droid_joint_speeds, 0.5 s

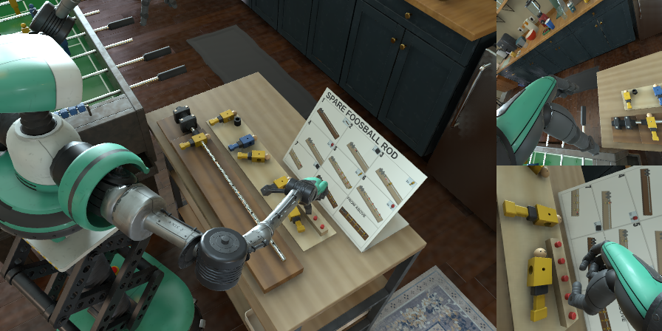R joints 61 92 -73 97 86 -31 -20, 491 -507 840, 10 -24 -97, 92 38 0, 12, tips 17 28 107, 17 66 108, 6 44 74, -10 40 67, -21 39 60. L joints 113 21 -53 86 65 -115 53, 509 64 1270, 0 0 -100, -100 0 0, 96, tips 15 12 123, 21 -106 124, 4 -106 125, -13 -107 122, -28 -104 102. Torso joints 232. Base. Camera -204 -790 1890, 51 39 -77, 60 -80 0

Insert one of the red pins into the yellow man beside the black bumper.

[-0.09, -0.06, -0.06, -0.07, -0.05, 0.15, 0.03, 0.88, 0.000, 0.000, 0.000, 0.000, 0.000, 0.000, 0.000, 0.000, 0.000, 0.000, 0.000, 0.000, 0.000, 0.000, 0.000, 0.00, 0.00, 0.00, 0.00, 0.00, 0.00, 0.00, 0.00, 0.000, 0.000, 0.000, 0.000, 0.000, 0.000, 0.000, 0.000, 0.000, 0.000, 0.000, 0.000, 0.000, 0.000, 0.000, 0.000, 0.000, 0.000, 0.000]
